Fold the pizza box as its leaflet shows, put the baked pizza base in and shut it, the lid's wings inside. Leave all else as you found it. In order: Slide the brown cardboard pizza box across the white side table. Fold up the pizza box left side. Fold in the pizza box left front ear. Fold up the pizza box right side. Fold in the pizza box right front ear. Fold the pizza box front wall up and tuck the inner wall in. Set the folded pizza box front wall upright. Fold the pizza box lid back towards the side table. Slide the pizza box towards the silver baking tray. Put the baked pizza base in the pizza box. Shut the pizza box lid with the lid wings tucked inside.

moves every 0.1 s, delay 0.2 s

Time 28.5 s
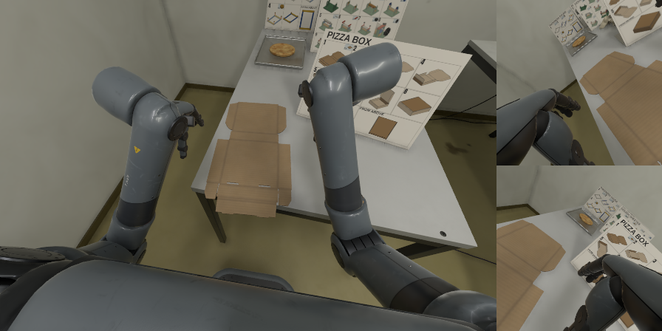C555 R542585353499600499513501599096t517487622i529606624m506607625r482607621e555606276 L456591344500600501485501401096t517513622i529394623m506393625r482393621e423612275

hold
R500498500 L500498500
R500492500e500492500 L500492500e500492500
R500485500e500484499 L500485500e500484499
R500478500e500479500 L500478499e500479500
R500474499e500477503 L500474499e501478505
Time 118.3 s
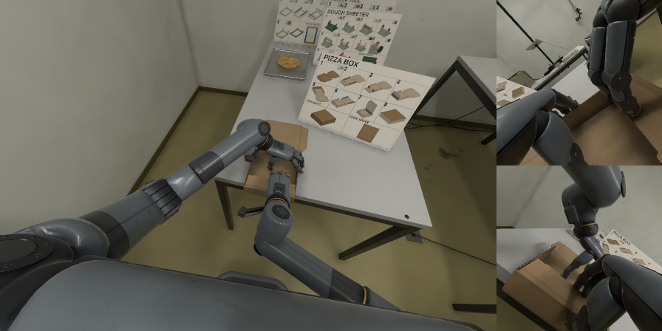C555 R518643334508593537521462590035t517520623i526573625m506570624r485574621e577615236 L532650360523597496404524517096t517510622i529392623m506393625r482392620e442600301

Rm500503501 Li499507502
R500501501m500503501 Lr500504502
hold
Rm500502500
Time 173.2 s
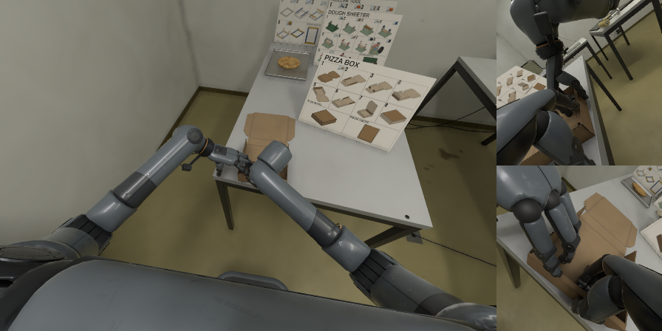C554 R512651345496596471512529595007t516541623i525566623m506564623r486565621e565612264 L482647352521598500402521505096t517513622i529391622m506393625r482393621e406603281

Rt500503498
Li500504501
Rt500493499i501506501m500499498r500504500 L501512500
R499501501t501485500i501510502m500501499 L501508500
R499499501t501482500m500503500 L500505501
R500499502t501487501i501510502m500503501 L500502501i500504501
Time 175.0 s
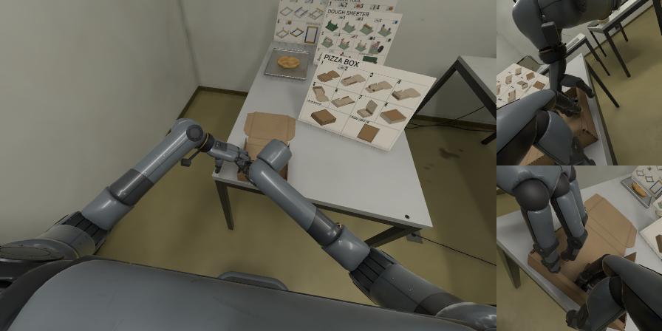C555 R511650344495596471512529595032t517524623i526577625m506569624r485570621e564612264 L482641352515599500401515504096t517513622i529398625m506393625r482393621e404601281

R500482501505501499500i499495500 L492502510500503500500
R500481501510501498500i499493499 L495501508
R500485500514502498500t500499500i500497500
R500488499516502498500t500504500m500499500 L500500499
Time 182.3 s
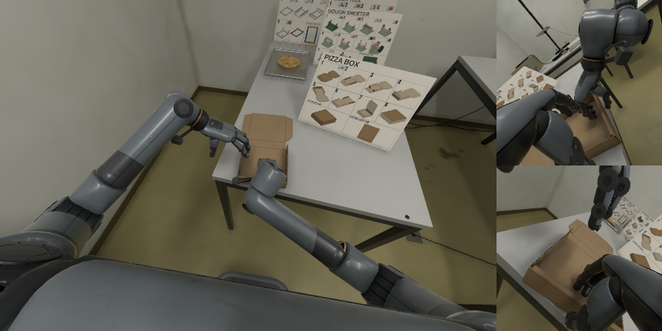C555 R508648345500600503512497599034t517521623i526572625m506572625r485573621e569614256 L480619355512599500401512500096t517513622i529394623m506393625r482393621e401595288

L500500500499500500500
hold
hold
hold
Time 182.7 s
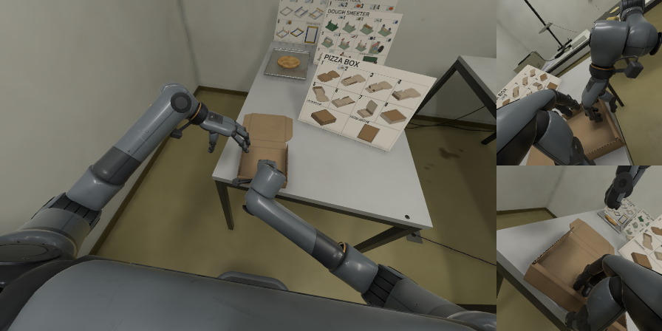C555 R508649345500600503512497599034t517521623i526572625m506572625r485573621e569614256 L480616356511599500401511498096t517513622i529394623m506393625r482393621e401594289

hold
R500499499
R500498498 L500500499
hold
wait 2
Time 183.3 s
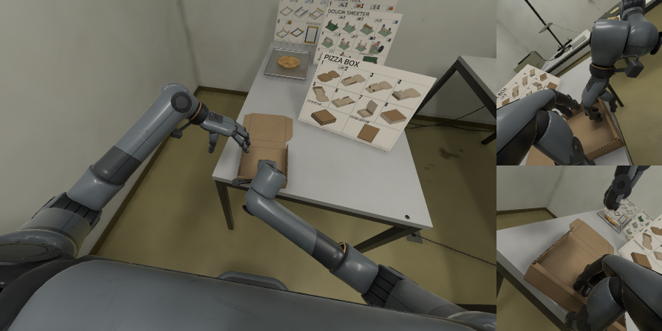C555 R508649345500600503512497599034t517521623i526572625m506572625r485573621e569614255 L480616355511599500401511498096t517513622i529394623m506393625r482393621e401594289

hold
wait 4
R500502500t500504500i500496500m500496500r500497500 L501475503500493504500
R500503500t500505500i500495500m500495500r500496500 L505450506500485507500
Rt500505500i500495500m500495500r500496500 L517444506501483508500
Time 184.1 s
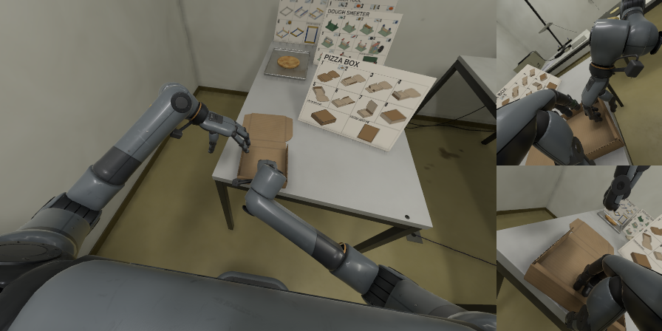C555 R508649344500600503512497599034t517521623i526572625m506572625r485573621e569614255 L480615355510600499401510497096t517513622i529394623m506393625r482393621e401594289

Rt500504500i499495500m500495500r500496500 L530451505501483509500e520482535
Rt500504500i500495500m500495500r500496500 L542459504502484508500e531482538
Ri499495500m500495500r500496500 L550465504504486507500e537480537
Rt500503500i499494500m500495500r500496500 L553469503504487507500
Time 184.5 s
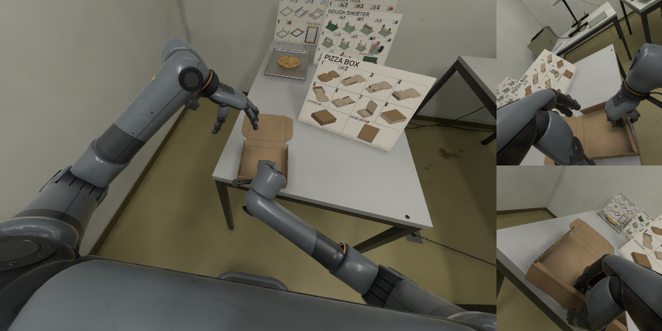C555 R508649345500600503512497599022t517527623i525566625m506566625r486568621e569614255 L488592358497600502404498471096t517513622i529394623m506393625r482393621e405586300

Rt500504500i499494500m500495500r500496500 L554470502504486507500
Rt500504500i499494500m500495500r500496500 L554471501504486507500
Rt500504500i499494500m500495500r500496500 L554471501504486507500
Rt500504500i499494500m500494500r500496500 L554471502504487507500
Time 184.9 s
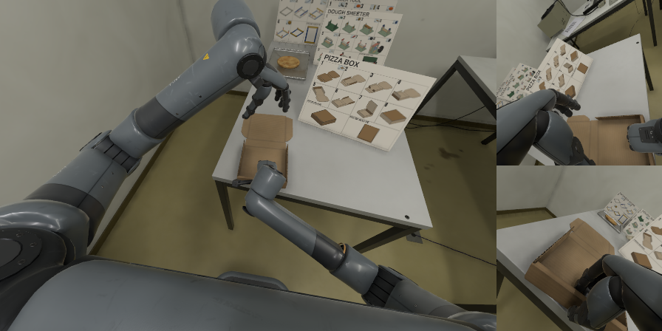C555 R508650345500600503512497599012t517531623i525559625m506560625r486563621e569614255 L510579360485599505413489452096t517513622i529394623m506393625r482393621e423576316

Rt500499500i500499500m500497500r500496500 L554471502504487507500
Rt501510497i499493497m500497498r501491500 L555470502505486507500
Rt502521492i499488495m500495497 L555471501505487507500e560451497
Rt504530488i499484493m500493496 L555472502504487507500e555437489
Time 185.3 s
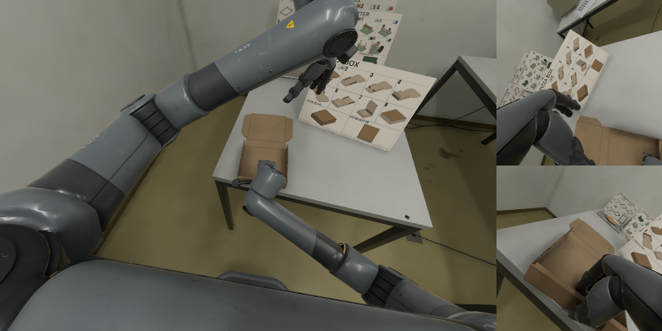C555 R508650345500600503512497599008t517531624i524556626m506556626r486558621e569614255 L533566361473596506427483434096t517513622i529394623m506393625r482393621e448560324

Rt504528488r500495498 L550473503504488506500e552434480
Ri499484493m500493497r500495498 L530482502503492503500e533459482
L510493501
hold
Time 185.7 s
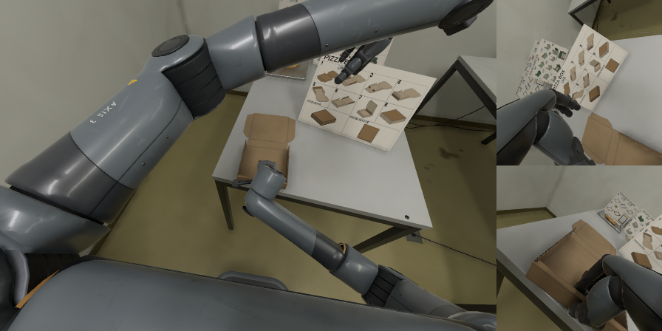C555 R508650345500600503512497599004t517535623i524555625m506555624r487554622e569614255 L554554361461592506443481421096t517513622i529394623m506393625r482393621e474535320

hold
hold
hold
L502500498
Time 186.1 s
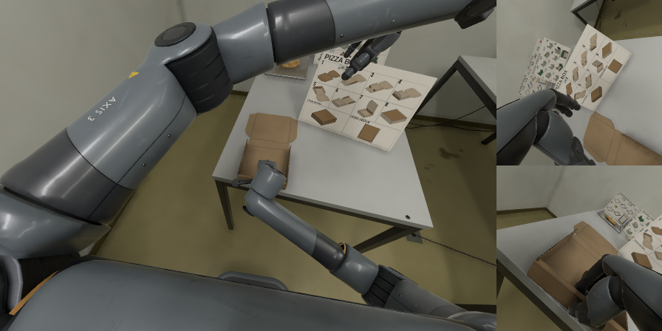C555 R509649344500600503512497599003t517535623i524555625m506555624r487554621e570614255 L555553362462592505443481420096t517513622i529394623m506393625r482393621e477530317

hold
R500500500 L500500500
hold
hold
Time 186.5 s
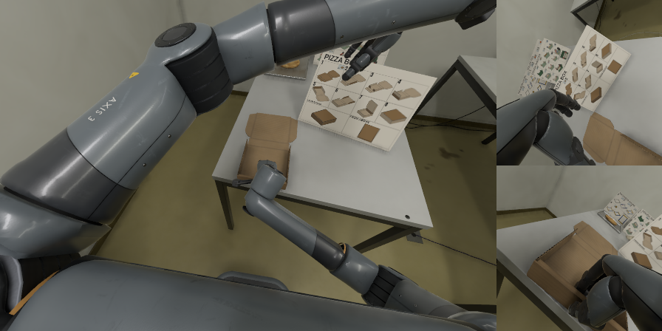C555 R508649345500600503512497599003t517535623i524555625m506555624r487554621e569614255 L555553361462592506443481420096t517513622i529394623m506393625r482393621e477530318

hold
hold
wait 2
Rt503527489r500495497
Lm500513500r500505501
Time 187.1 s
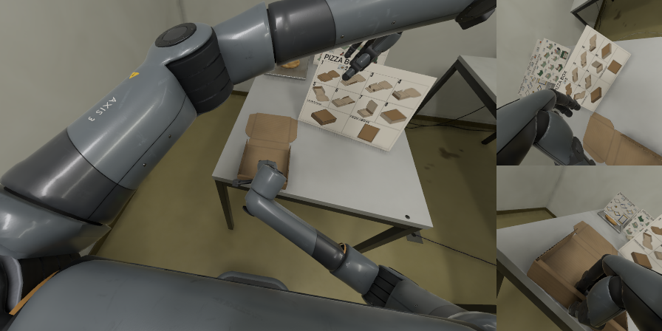C555 R508649344500600503512497599003t517535623i524555625m506555624r487554621e569614255 L556553361462592506443481420096t517513622i529394623m506393625r482393621e477530318

Lm500539491r503530500
Li500501501m500557469r505560478
Lm500548455r504559452
Lm500525460r502534450
Lr500509467
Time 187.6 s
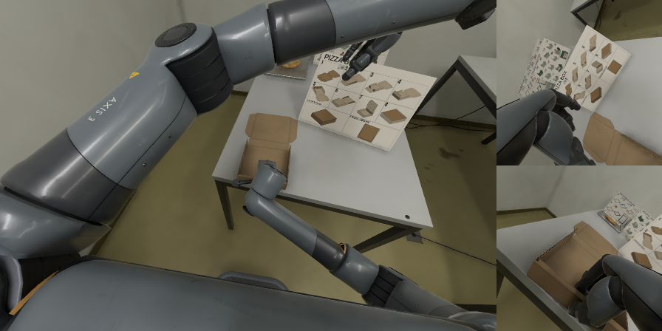C555 R508649344499600503512497599004t517535623i524555625m506555624r487554621e569614255 L556553361462592506443481420078t517513622i529394623m506442606r486440612e477530318

Lr500500489
Lr500500495
Lr500500498
hold
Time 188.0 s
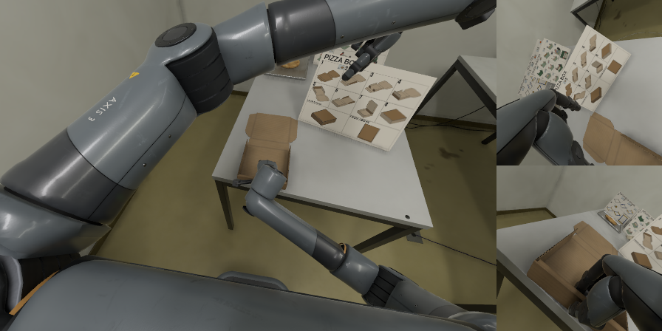C555 R508649344499600503512497599004t517535623i524555625m506555624r487554621e569614255 L556553361462592506443481420070t517512622i529395624m506456575r487460569e477530318

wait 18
R504500487e508500491 Lt500491502i500502501
R508500474e513501481 Lt500485502i499507501
R511500469500502500500e514501475 Lt500482501i499511501
R514500471500503499500 Lt500487500i499511500
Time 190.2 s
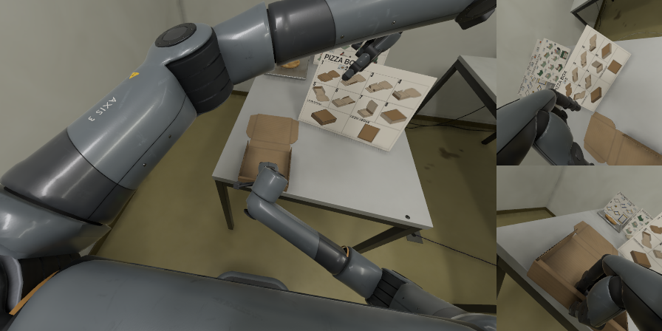C555 R510649341499600503512497599003t517535623i524555625m506555624r487554621e571614253 L556553361462592505443481420066t517509623i529396624m506456575r487460567e477530317

R518500475500504499500 Lt499489500i499508499
R520501479500504500500 Lt499491500i499508499
R513504486505503499500 L500500500t500490500i499511500
R503508491510501497500 Li499512500
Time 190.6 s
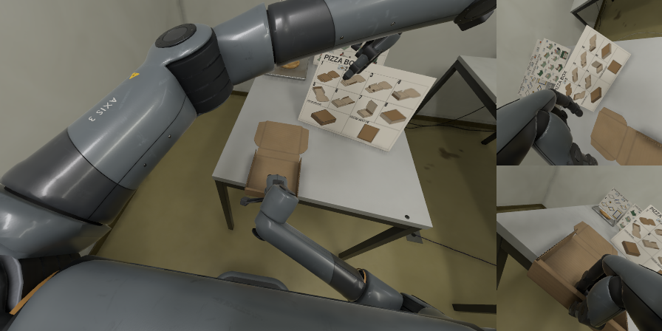C555 R516650329500600504517496598003t517535623i524555625m506555624r487553621e577614243 L556553361462592506443481420042t517491623i528410625m506456575r487460567e477531318

R498511494512500496500 Lt500497500i499510500
R498513495512500496500 Li500505500
R499513496512500496500 Li500503500
R499514497513500496500 Li500503500m500500499
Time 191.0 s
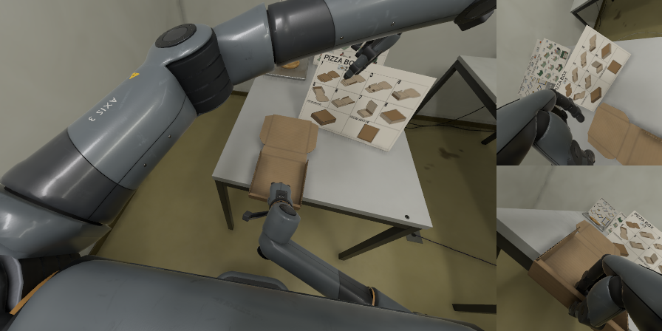C555 R518652326504598518518482597004t517534623i524555625m506554624r487553620e580614235 L556553361462592506443481420027t517483623i526423625m506456575r487460567e477531318

R499514499513500497500t502527489m500495498r500497499e503499497 Lt500494500i499508499m500500498r500500498
R499515500512500497500e503499500 Lt500499500i500500499m500500499r500500499
R500515501512500497500 Li500498500m500500501r500500501
R500514501512499496500t502529488 Lm500500501r500500501
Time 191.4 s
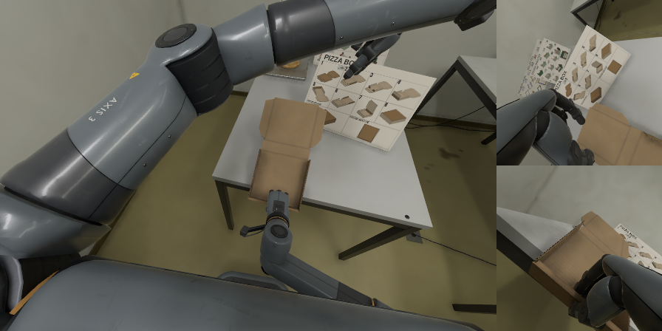C555 R518657325509593537517462591004t517534624i524554625m506554624r487552620e581613232 L556553361462592506443481420022t517481624i526428625m506456574r487460566e477531318

R500512502511499497500
R500510503510500497500
R500509503509500497500
R500509503509500497500
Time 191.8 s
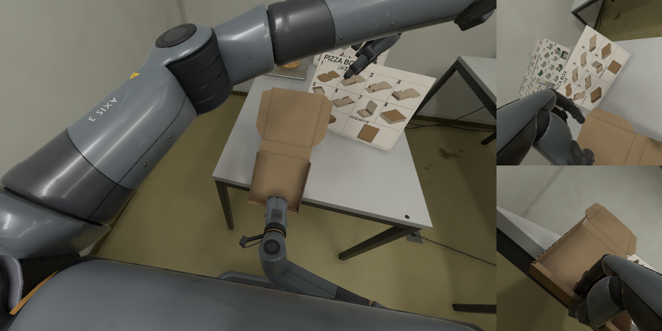C555 R518661326513584553515446583004t517533624i524554625m506554624r487552620e581613232 L556553361462592506443481420025t516482624i526425625m506456575r487460567e477531318

R500509504510500497500
R501508504511500497500
R501508505510499497500
R501508505510500497500
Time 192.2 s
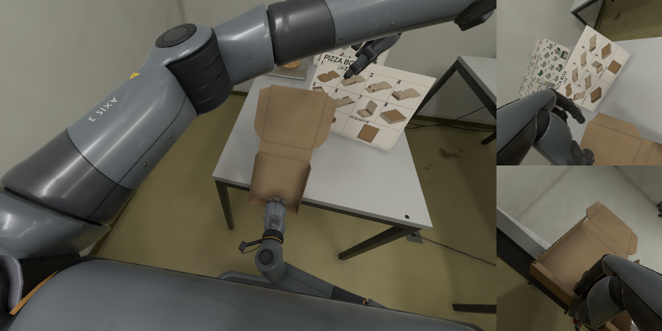C555 R519664327517574566512432573004t517533624i524554625m506554624r487552620e579614234 L556553361462592506443481420025t516482624i526425625m506456575r487460567e477531318

R501507506511500497500
R501507506511500497500
R501507507510500497500
R501506507509500497500
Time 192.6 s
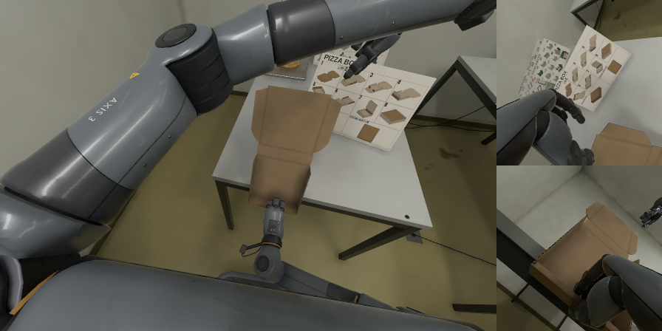C555 R519666328520560577508420560004t516533624i524554624m506554624r487552620e576615238 L556553361462592506443481420025t516482624i526425625m506456575r487460567e477531318

R501504505506500499500
hold
hold
hold
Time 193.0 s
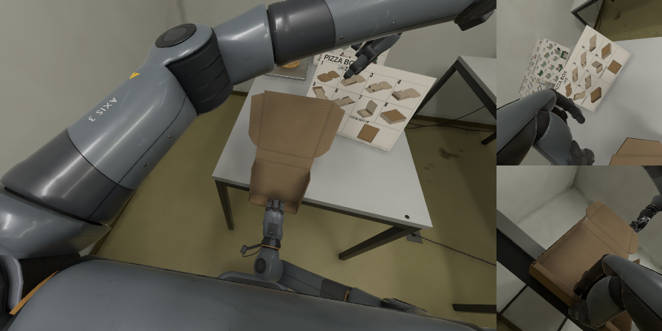C555 R519667329521550584506413550004t516533624i524554625m506554624r487552620e572616241 L556553361462592506443481420025t516482624i526425625m506456575r487460567e477531318

hold
Rt504529488i499485494m500496499
L499501502
hold
L499500502
hold
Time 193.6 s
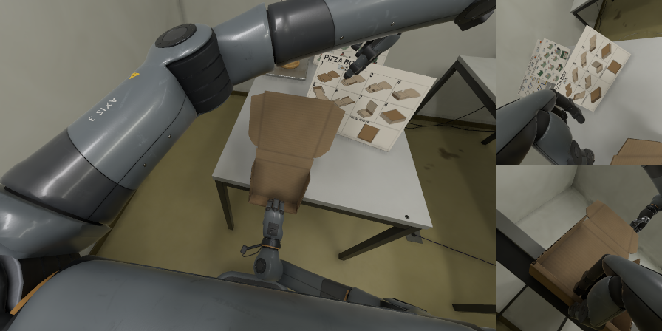C555 R519667329521550584506413550004t517533624i524554625m506554624r487552620e572616241 L555553362462592506443481420025t516482624i526425625m506456575r487460567e477531318

hold
L499509492e492501504
L497518484500501499500e485502508
L496522483e483502508
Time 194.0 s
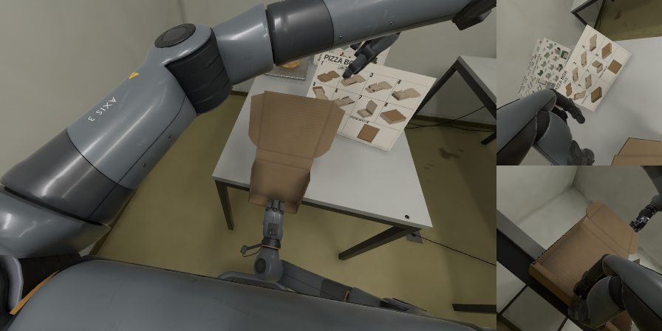C555 R519667329521550584506413550004t517533624i524554625m506554624r487552620e572616241 L555553362462592506443481420025t516482624i526425625m506456575r487460567e477531318

L495523486e486501506
L496525489e489503505
L495526492e491510505
Re499497504 L494526495
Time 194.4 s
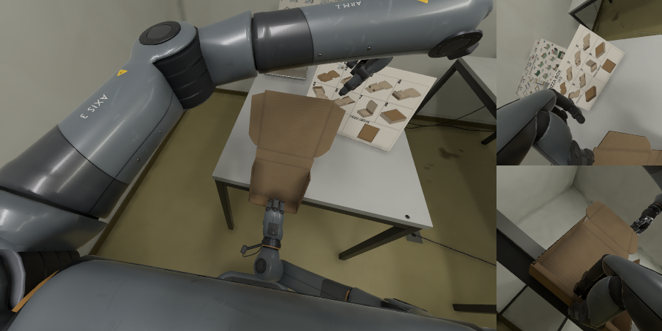C555 R519667329521550584506413550004t517533624i524554625m506554624r487552620e573616241 L554561355463593506442482420025t516482624i526425625m506456575r487460567e470531321

L494526496
L496516498
L499506500
Rt504530487m500497498r500499500
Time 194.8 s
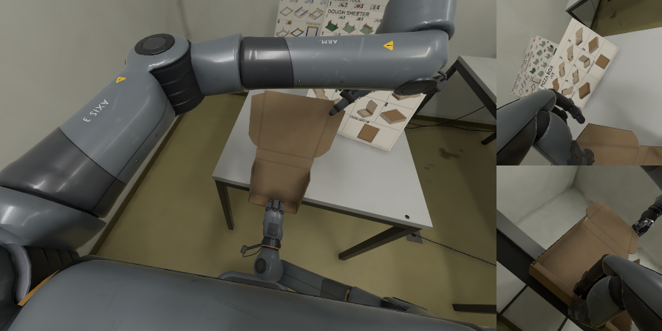C555 R519667329521550584506413550004t517533624i524554625m506554624r487552620e572616242 L551573352463593506442482420025t516482624i526425625m506456575r487460567e466536323

hold
Lt501497500i500503500
Lt500494500i499505500
L500500500
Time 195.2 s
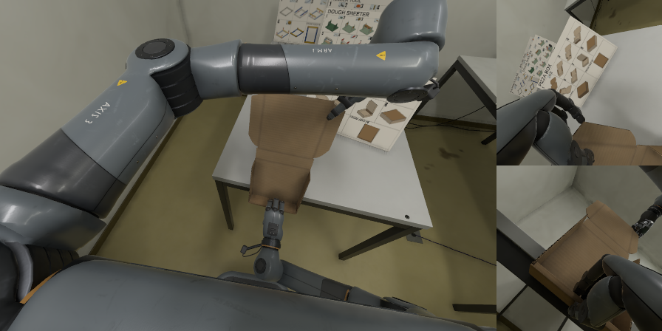C555 R519667329521550584506413550004t517533624i524554625m506554624r487552620e572616242 L551574352463593506442482420025t516482624i526425625m506456575r487460567e465537323

Lt500495500i500505500
Lt500496500i499505500
Lt500496500i499505500
Lt500496500i500505500
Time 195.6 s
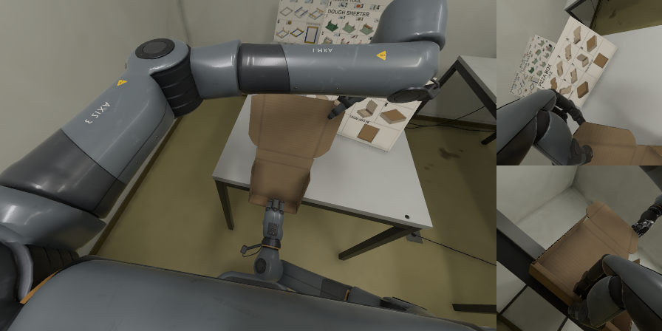C555 R519667329521550584506413550004t517533624i524554625m506554624r487552620e572616242 L551574352463593506442482420016t517476624i526431625m506456575r487460567e465537323

Lt500496500i500505500
Lt500496500i499505500
Lt500496500i500505500
Lt500496500i500505500
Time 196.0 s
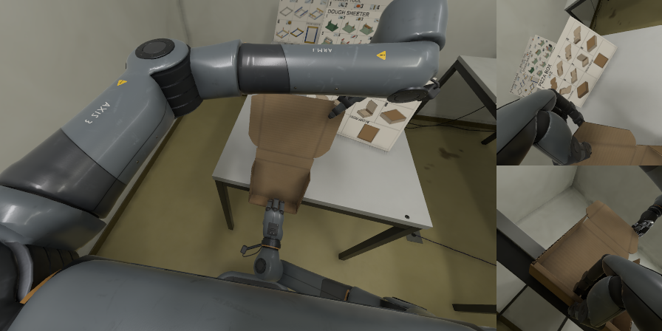C555 R519667329521550584506413550004t517533624i524554625m506554624r487552620e572616242 L551574352463593506442482420009t517472624i525437625m506456575r487460567e465537323

Lt500496500i500505500
Lt500495500i500506500
Lt500495500i500506500
Lt500495500i500506500
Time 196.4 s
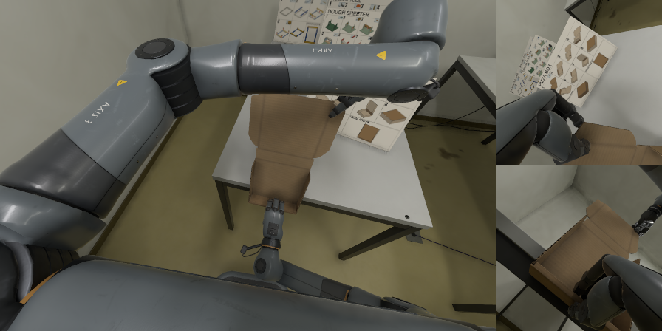C555 R519667329521550584506413550004t517533624i524554625m506554624r487552620e572616242 L551574352463593506442482420001t517467624i524443625m506456575r487460567e465537323

Lt500496499i499506498
Lt502486495i499516493m500500498r500500498
Rm500497499 Lt503476489i498525486m500500497r500500497
Lt504472487i498526484
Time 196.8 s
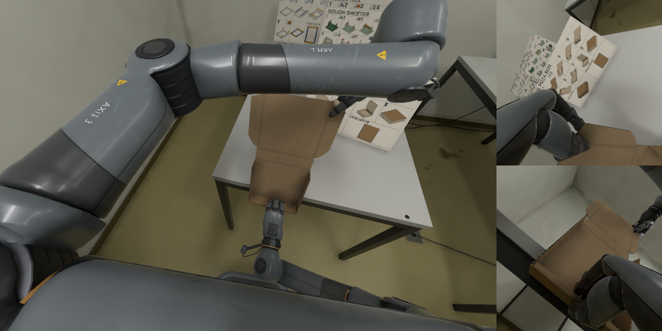C555 R519667329521550584506413550004t517533624i524554625m506554624r487552620e572616242 L551574352463593506442482420000t517465624i524446626m506456575r487460567e465537323

Lt504472487i498527485m500500497r500500497
L500499500500503500500m500500497r500500497
L499499499499515498500t504473488m500500497
L498499497498527495500m500500497r500500497
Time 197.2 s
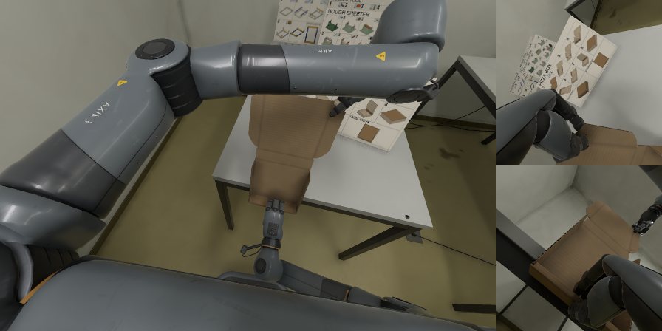C555 R519667329521550584506413550004t517533624i524554625m506554624r487552620e572616242 L551575352463593506442482420000t517462623i524448625m506456571r487460563e465537323

R500500504499500499500 L496499496498533493500
L495499496497534493500t503473488m500500497r500500497
L496500497497534493500
L496500498498535493500i498528484m500500497r500499498
